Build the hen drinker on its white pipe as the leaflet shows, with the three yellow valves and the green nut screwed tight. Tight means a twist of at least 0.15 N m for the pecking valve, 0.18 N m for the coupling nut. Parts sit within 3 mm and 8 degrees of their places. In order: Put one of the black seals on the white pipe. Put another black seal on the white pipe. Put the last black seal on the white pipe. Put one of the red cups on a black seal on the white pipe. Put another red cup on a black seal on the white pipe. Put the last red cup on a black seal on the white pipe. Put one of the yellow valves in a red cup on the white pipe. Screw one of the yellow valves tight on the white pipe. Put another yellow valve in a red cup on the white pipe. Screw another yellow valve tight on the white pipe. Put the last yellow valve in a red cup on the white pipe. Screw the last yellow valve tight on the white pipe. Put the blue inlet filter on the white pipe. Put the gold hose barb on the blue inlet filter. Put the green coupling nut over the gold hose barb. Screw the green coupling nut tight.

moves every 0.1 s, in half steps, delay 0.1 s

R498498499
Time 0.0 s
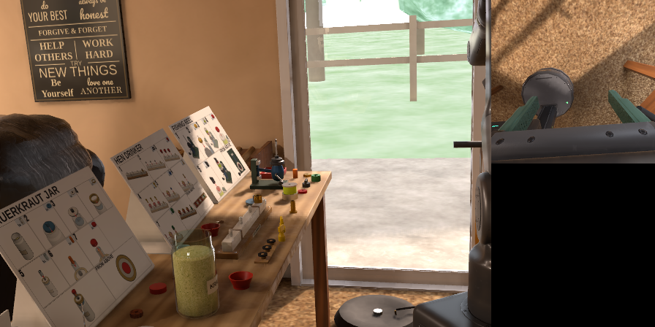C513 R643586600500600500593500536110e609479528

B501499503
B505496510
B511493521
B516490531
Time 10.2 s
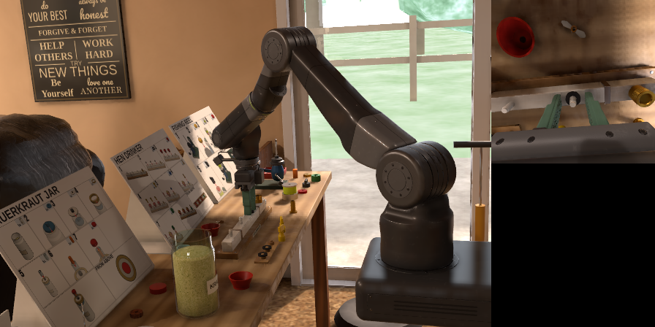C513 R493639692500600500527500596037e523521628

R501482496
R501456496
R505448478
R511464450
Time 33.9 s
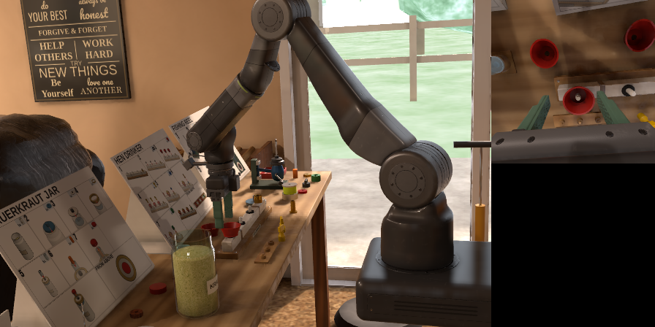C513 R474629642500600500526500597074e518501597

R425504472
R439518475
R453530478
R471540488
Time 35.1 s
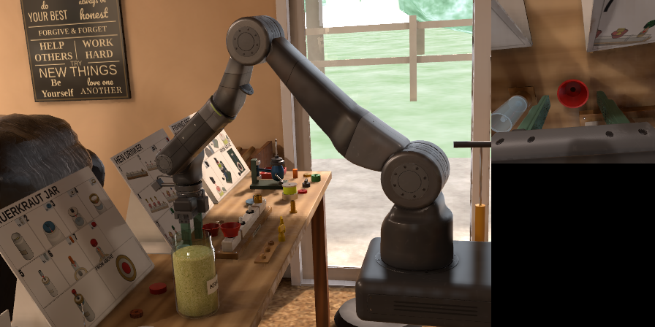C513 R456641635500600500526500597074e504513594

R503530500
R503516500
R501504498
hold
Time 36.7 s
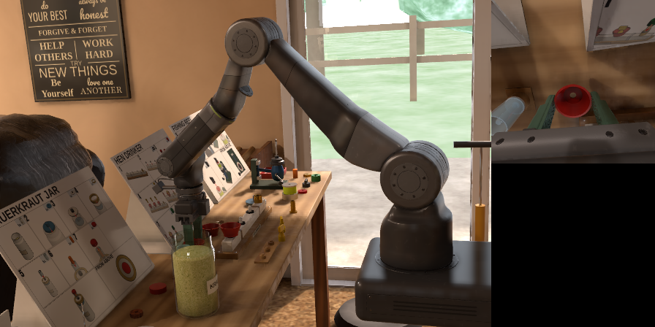C513 R457639635500600500526500597055e504512594

R544430550
R559452564
R568474572
R570486576
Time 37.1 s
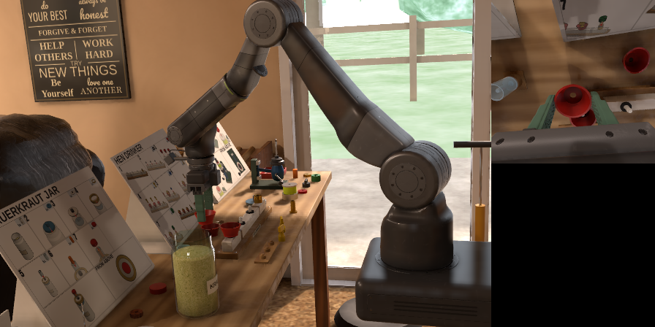C513 R466625646500600500526500597055e515504597

R569496574
R562500567
R550506552
R536512538
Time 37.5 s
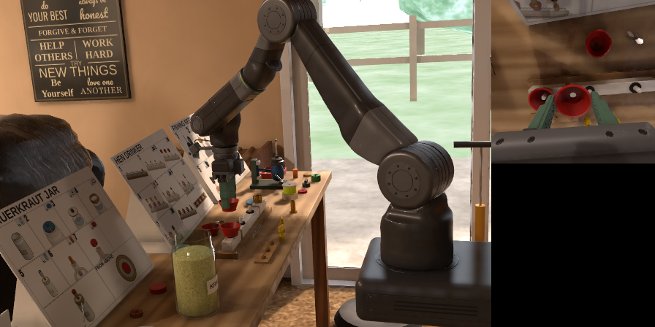C513 R481623662500600499526501597055e522503606

R521520522
R509526507
R503518500
hold
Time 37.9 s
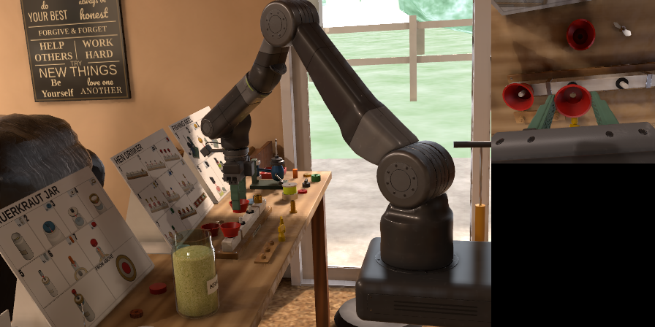C513 R486628668500600500526500597055e523506611

hold
hold
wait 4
R501510496
R501524493
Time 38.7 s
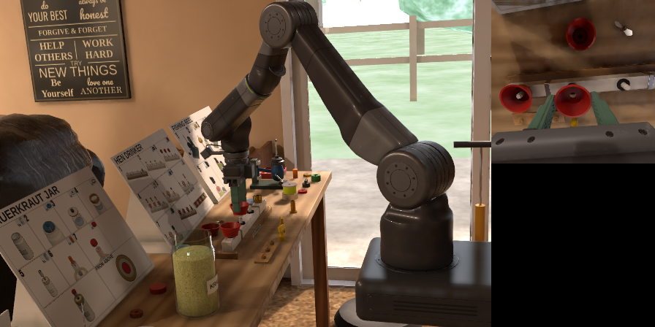C513 R486629668500600500526500597055e522506611

R499530494
R500526497
R501514498
hold
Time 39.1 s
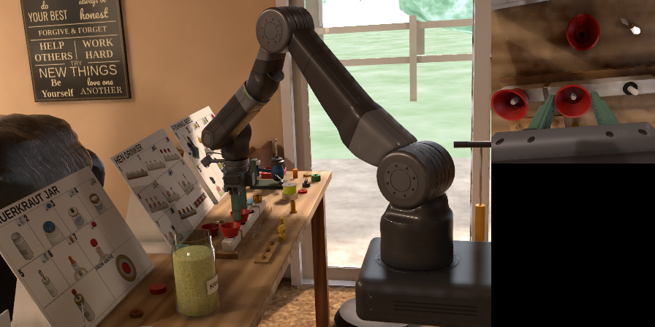C513 R486635668500600500526500597055e520509613

hold
R500498497500500500520
hold
hold
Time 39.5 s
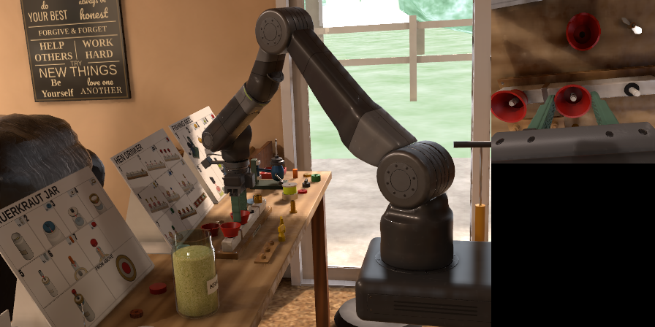C513 R486635668500600500526500597055e520509613

hold
hold
hold
R500484500
R496460499
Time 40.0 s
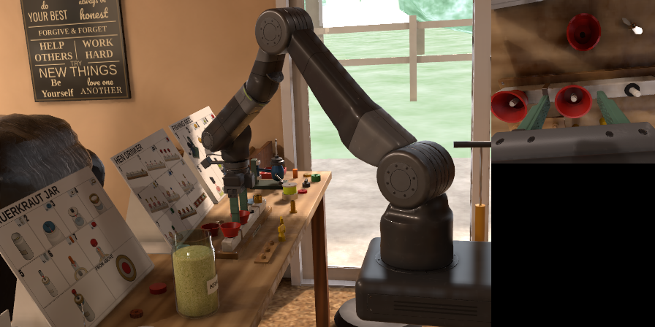C513 R486635667500600500526500597075e520509613

R481458508
R458478521
R440504531
R430522537
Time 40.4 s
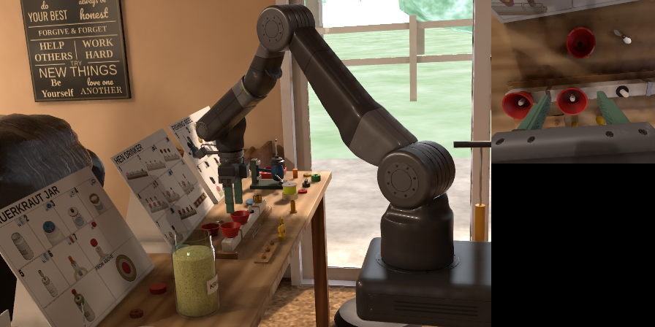C513 R481628670500600500526500597075e520509612

R434528535
R445526528
R462524519
R478526508
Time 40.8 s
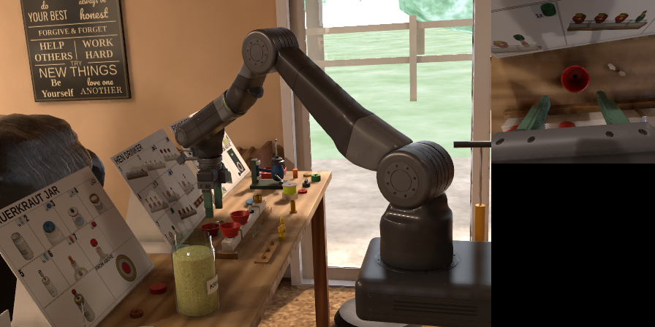C513 R466634678501600499526501597075e511521617

R490518503
R497506500
R501500498
hold
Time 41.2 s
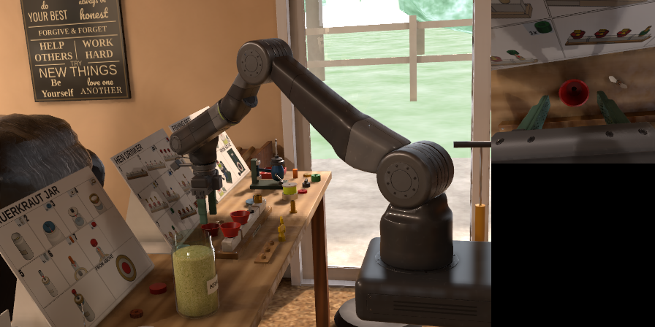C513 R463638680500600500526500597075e509526619

hold
R504516498
R507534498
R507538498
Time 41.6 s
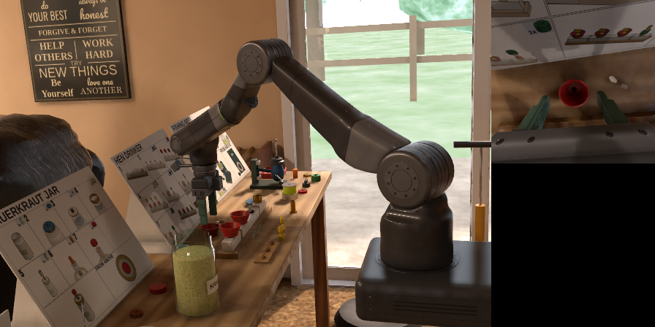C513 R463640680500600500526500597075e508527619

R504530498
R501516498
hold
hold
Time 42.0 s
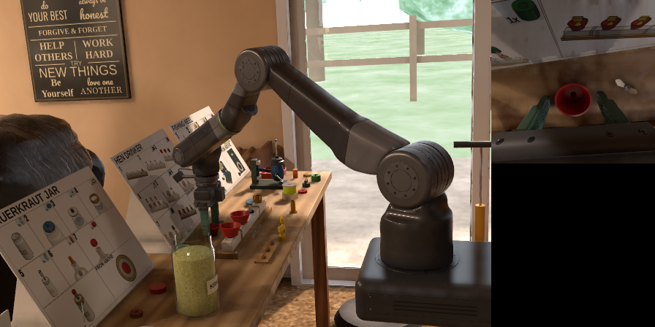C513 R464647680500600499526500597075e507530621

R500496497502500501475
hold
R501498498500500500500
hold
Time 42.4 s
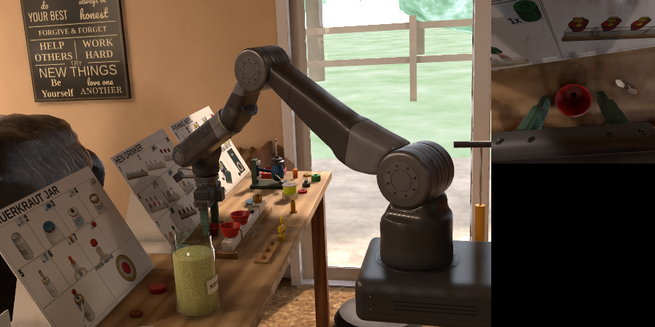C513 R464647680500600500526500597075e507530621

hold
hold
hold
R502500497500500500494
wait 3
R507472501
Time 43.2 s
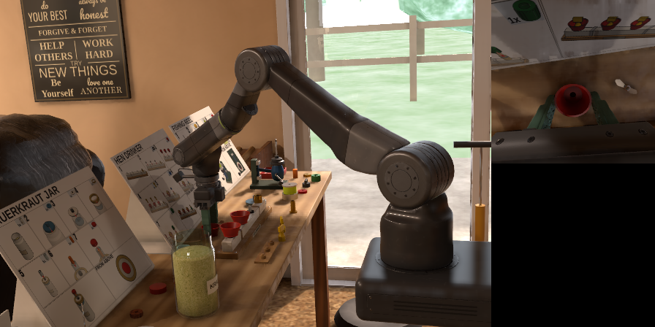C513 R464647680500600500526500597055e507530621

R516444505
R537432514
R558436520
R570444527
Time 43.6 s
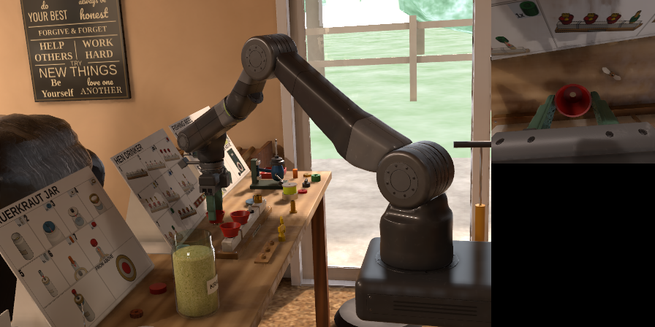C513 R470636682500600500526500597055e511524620

R573454530
R572464531
R567472528
R554482519
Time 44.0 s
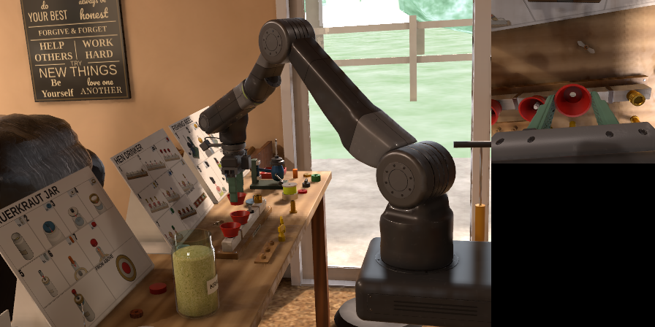C513 R486626689500600500526500597055e522515622

R537494511
R519512505
R507522501
R503516500
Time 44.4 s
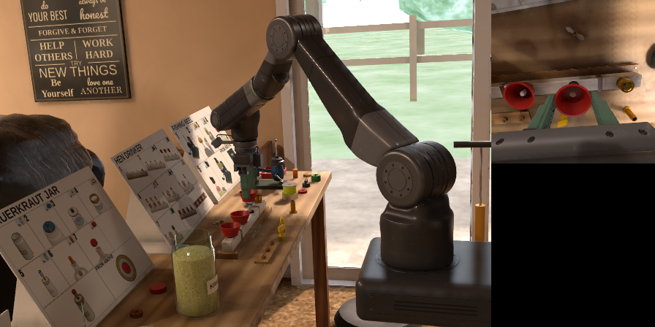C513 R493627692500600500526500597055e526514624

hold
R502498497
hold
R501500498
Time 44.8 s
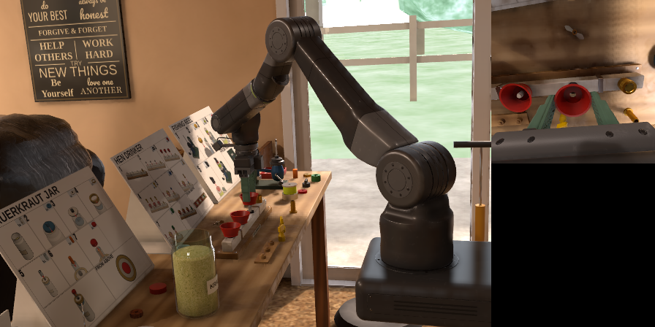C513 R493629692500600500526500597055e526515624

R501510498
R502520497
R502526497
R501524498
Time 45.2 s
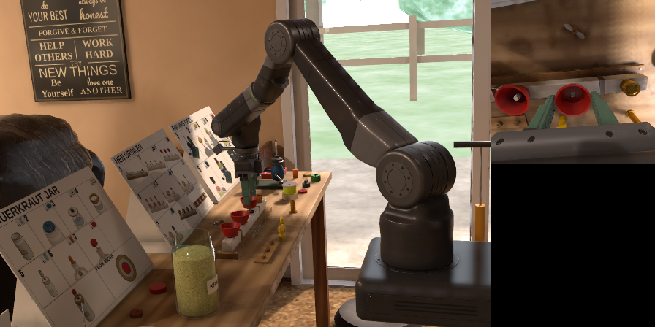C513 R493632692500600500526500597055e525516625

R501514498
hold
hold
R500500497500500500519
hold
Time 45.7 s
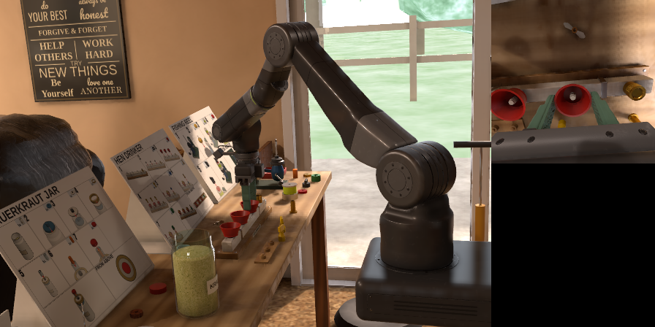C513 R493635692500600500526500597055e524518626

hold
R501498498
hold
hold
R501482498
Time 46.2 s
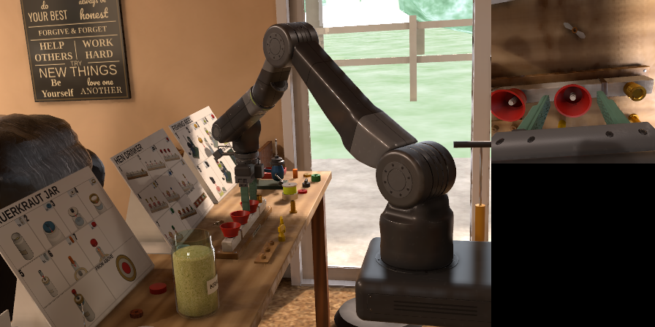C513 R493635692500600500526500597074e524518626

R501456498
R502432497
R500420497
R498416496
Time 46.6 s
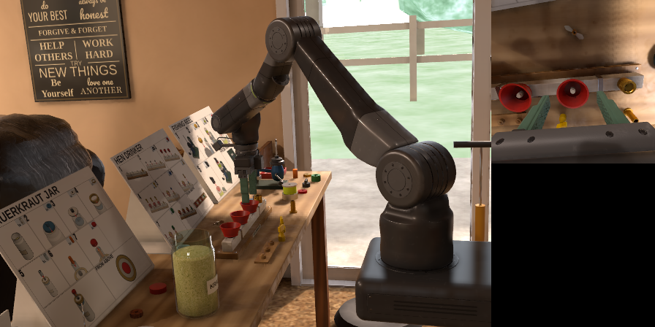C513 R493626692500600500526500597074e526514624

R499414494
R501420496
R501434498
R501456498
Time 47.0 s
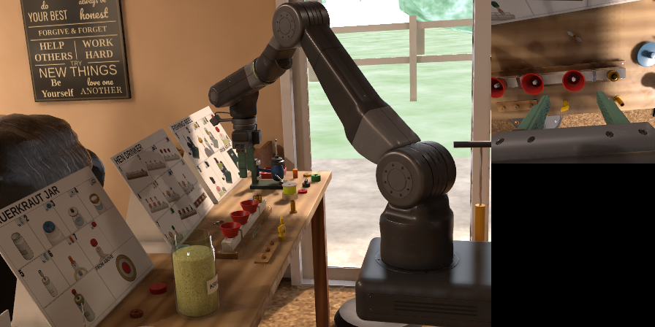C513 R493608691500600500526500597074e530506618

R501480498
hold
hold
hold
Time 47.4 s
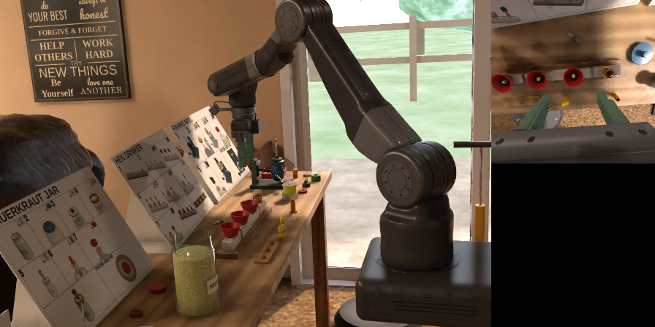C513 R493603692500600500526500597074e531504617

B500498500
B501493500
B502486500
B503479500
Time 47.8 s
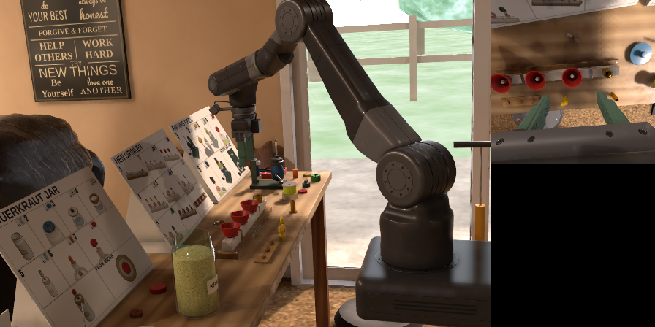C513 R493603693500600500526500597074e532504618

B503471499
B504465499
B505459499
B505453499
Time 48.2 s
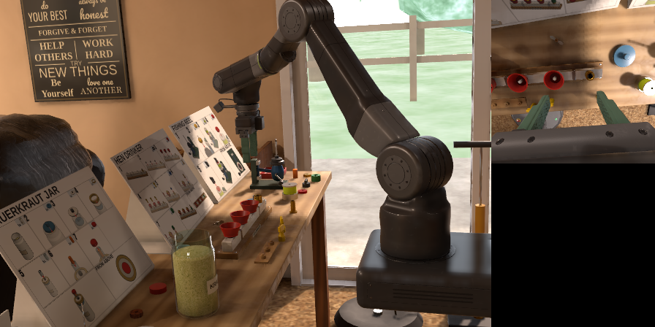C513 R496603707500600500526500597074e534505630

B506447499
B507443499
B507439499
B507436499
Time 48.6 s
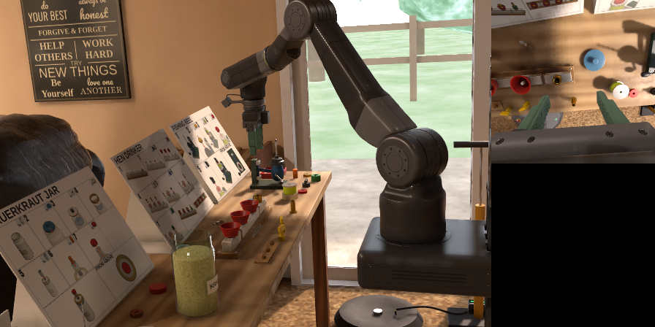C513 R501603731500600500526500596074e539505653

B508433499
B508431498
B508430498
B508430499
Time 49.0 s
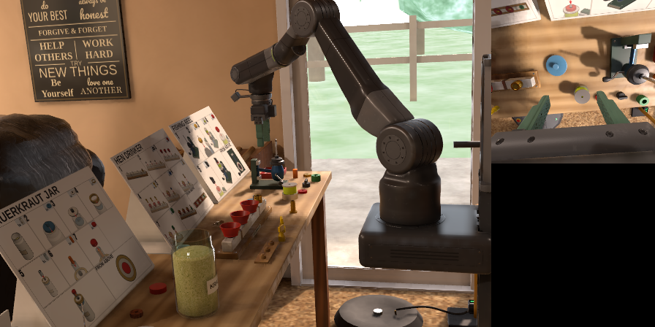C513 R508603761500600500527500596074e545505682

B508431499
B508432498
B508434498
B507437499
